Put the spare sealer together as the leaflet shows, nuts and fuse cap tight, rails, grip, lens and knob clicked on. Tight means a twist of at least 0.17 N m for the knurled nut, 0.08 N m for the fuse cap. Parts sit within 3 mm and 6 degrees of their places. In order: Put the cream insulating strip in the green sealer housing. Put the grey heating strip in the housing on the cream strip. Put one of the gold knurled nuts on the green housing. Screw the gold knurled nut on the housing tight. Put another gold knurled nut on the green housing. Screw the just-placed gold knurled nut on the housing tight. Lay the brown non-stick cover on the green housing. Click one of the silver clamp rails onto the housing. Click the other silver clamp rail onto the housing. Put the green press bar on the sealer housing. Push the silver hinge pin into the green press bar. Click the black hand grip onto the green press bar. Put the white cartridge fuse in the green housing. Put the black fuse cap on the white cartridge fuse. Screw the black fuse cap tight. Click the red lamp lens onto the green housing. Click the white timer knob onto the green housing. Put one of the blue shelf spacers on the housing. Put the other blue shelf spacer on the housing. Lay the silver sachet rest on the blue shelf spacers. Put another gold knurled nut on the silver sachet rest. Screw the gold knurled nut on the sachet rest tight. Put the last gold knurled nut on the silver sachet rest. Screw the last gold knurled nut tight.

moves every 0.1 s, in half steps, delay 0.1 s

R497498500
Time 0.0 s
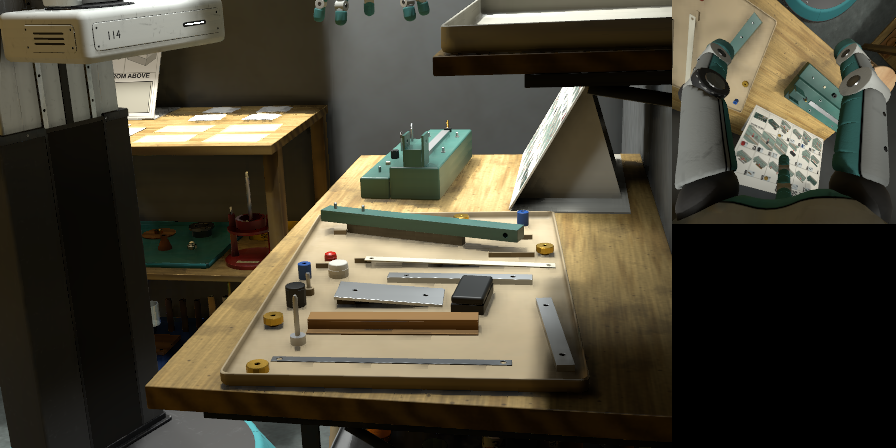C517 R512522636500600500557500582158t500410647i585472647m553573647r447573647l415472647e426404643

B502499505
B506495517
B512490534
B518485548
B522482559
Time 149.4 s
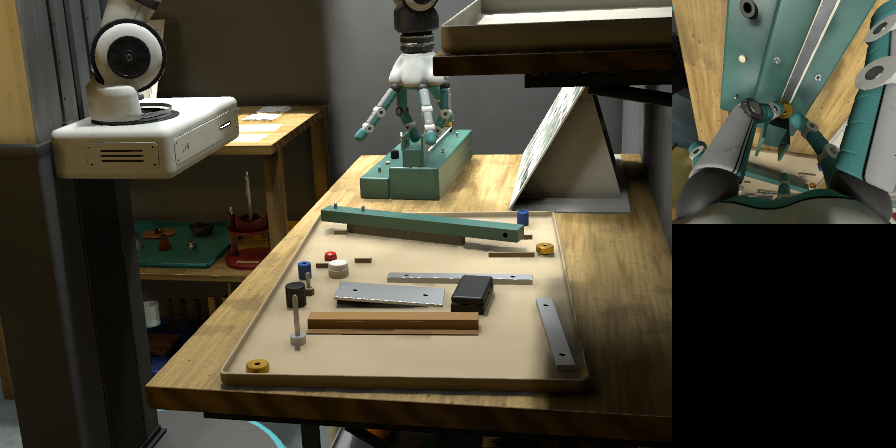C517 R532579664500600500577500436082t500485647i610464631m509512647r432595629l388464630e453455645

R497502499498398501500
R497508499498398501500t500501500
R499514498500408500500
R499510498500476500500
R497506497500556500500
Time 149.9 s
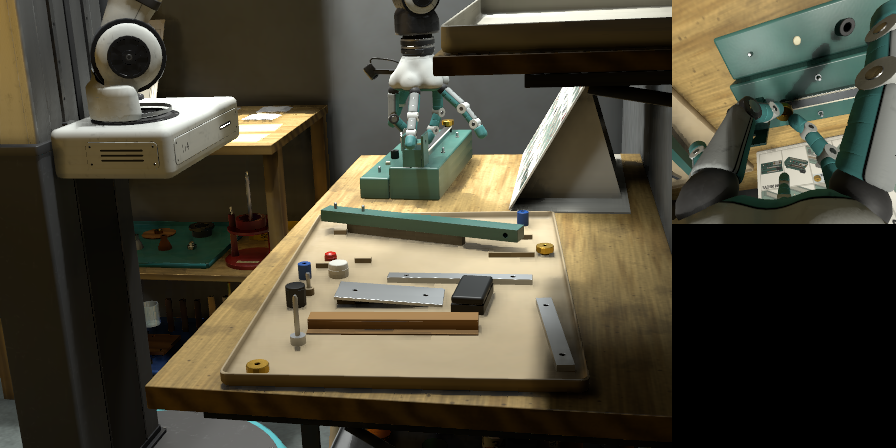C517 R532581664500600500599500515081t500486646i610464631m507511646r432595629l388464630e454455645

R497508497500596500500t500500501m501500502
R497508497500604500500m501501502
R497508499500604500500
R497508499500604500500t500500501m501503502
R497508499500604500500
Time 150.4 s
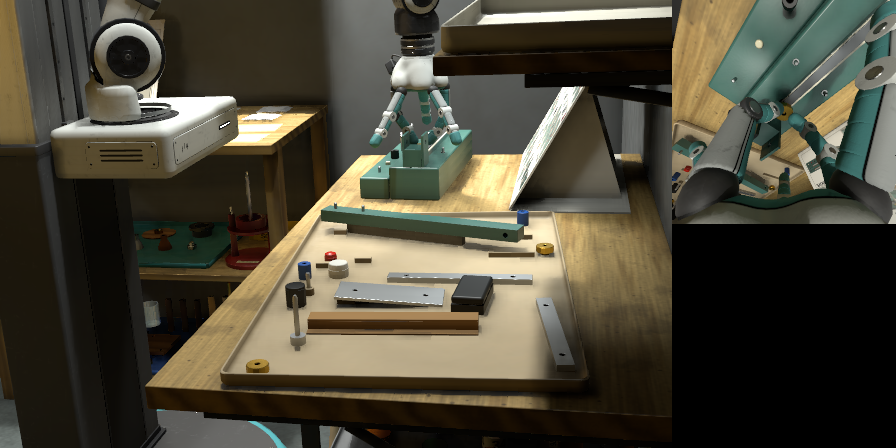C517 R532580664500600500577499436080t500486647i610464631m508511647r432595629l388464630e454455645

R497508497500606500500
R497508497500602500500
R497502497500542500500
R497494497500460500500
R497490497500414500500t500499499m500500499
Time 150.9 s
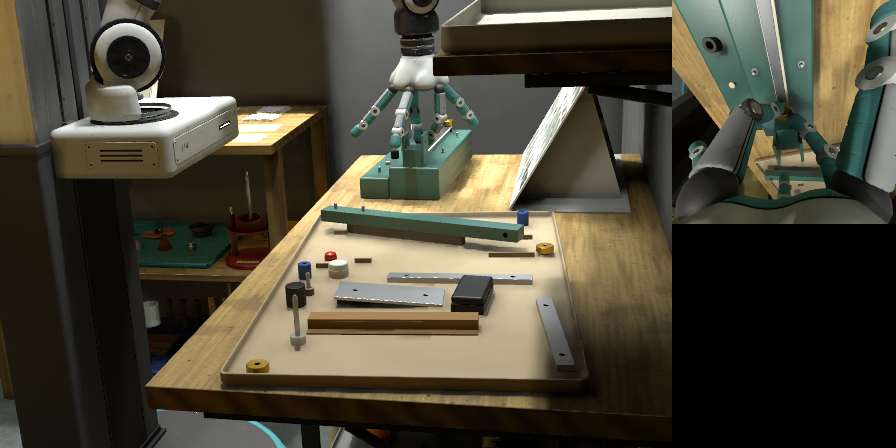C517 R532580664500600500524499403081t500486647i610464631m508512648r432595629l388463630e453455645

R497492499500400500500
R497496499500398500500
R497498499500398500500
R499498498500398500500
R499504498500398500500
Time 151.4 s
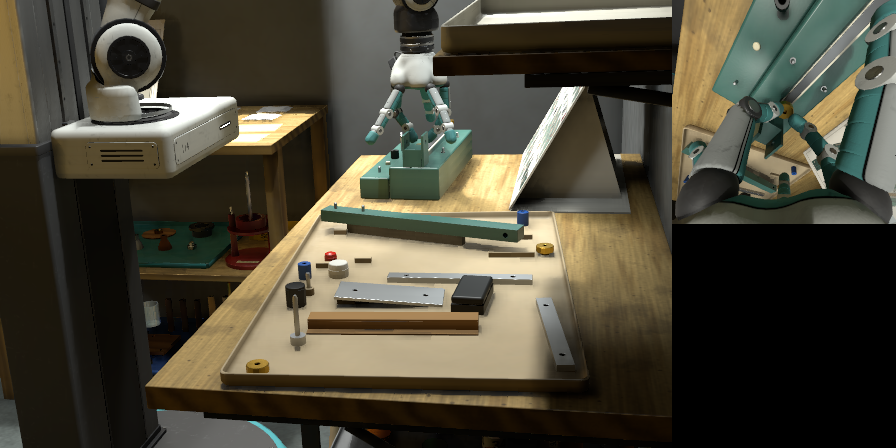C517 R532579664500600500593500462081t500486646i610464631m508511646r432595629l388463630e453455645

R497512499500398500500
R497512499500446500500
R497506499500528500500m501500501
R497506499500584500500t500501501m503500502
R497506499500602500500m502500502
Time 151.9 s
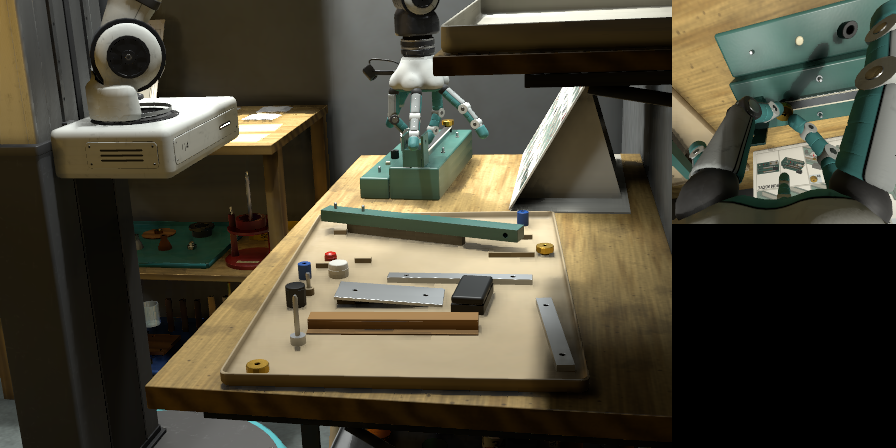C517 R532581664501600500600499504081t500485646i610464631m508511646r432595629l388464630e454455645

R496506500500604500500
R496508500501604502500m502502503
R497508499501604502500t500501500
R497508497500604500500m502504503
R495508498500604500500
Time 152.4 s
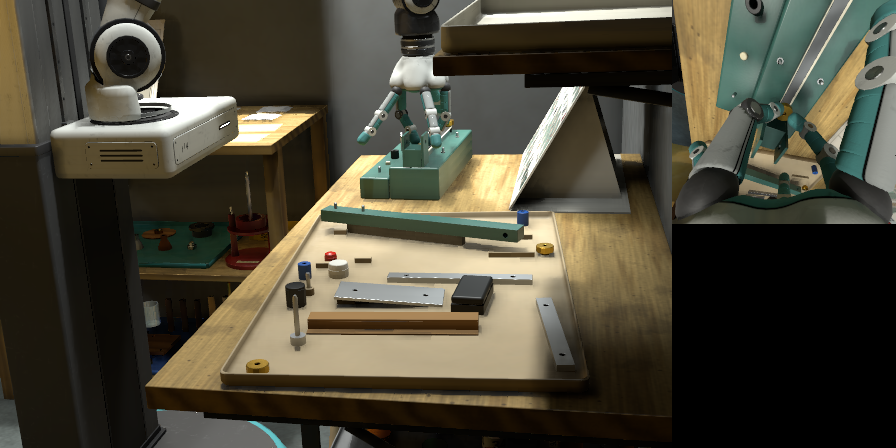C517 R532580664500600500561500421080t500486647i610464631m508510647r432595629l388464630e454455645

R496504500500572500500
R497498499501494502500
R497490497501428502500t500498499m500502499
R497490497500402500500m502504500
R497494499500398500500m500501499
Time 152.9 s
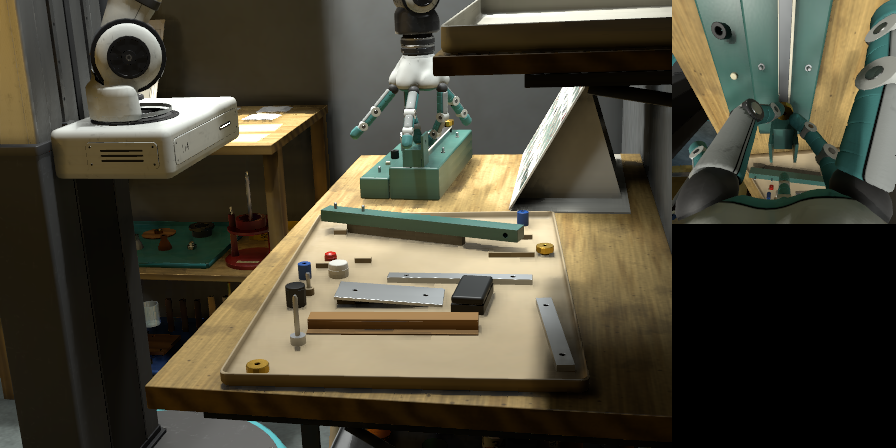C517 R532579664500600500550500413081t500486647i610464631m509512648r432595629l388464630e453455645

R498498501500398500500t500500501m500499500
R499498498500398500500t500500501
R497498499500418500500
R497498499500458500500
hold
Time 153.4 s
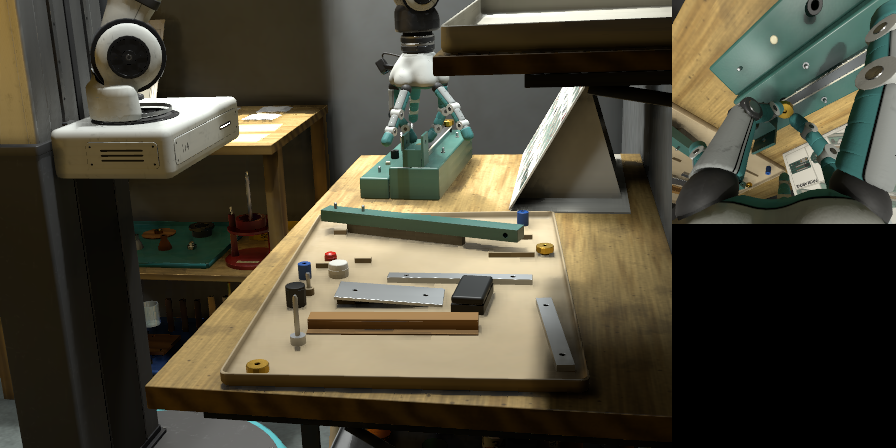C517 R532579664500600500598500481082t500485647i610464631m509512647r432595629l388464630e453455645

hold
R499506498500458500500
R499514498500418500500
R497512499500462500500
R495508498500542500500
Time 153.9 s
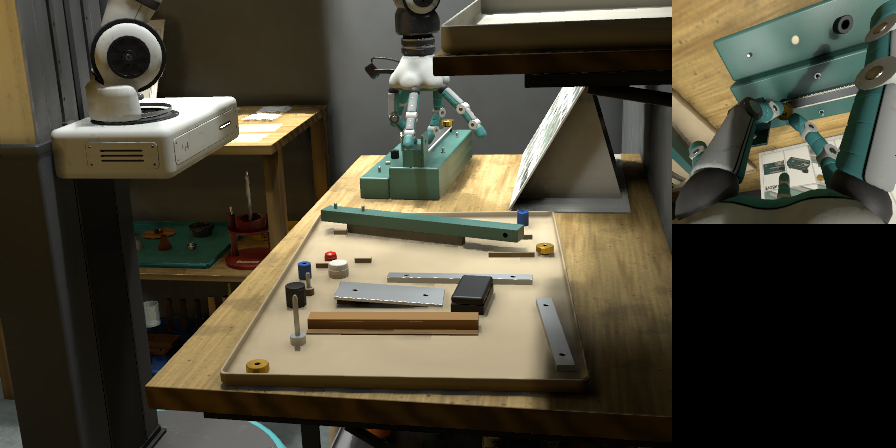C517 R532581664500600500599500513081t500485647i610464631m507511646r432595629l388463630e454455645

R495508498500590500500t500501499m503501501
R495508498500604500500t500502499
R496506500500604500500t500502498m503502502
R497506499501604502500m503503503
R497506499501606502500t500501500
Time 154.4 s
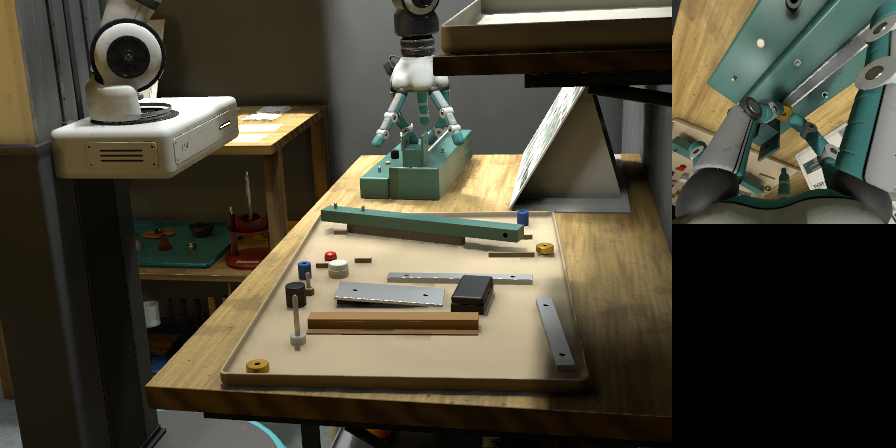C517 R532581664501600500579499439080t500487645i610464631m509510646r432595629l388464630e454455645

R497506497500606500500t500499502m501504503
R495506498500604500500
R495502498500558500500t500498501m499502501
R497494497501476502500t500496502m499503501
R497490497501418502500t500494502m498505501
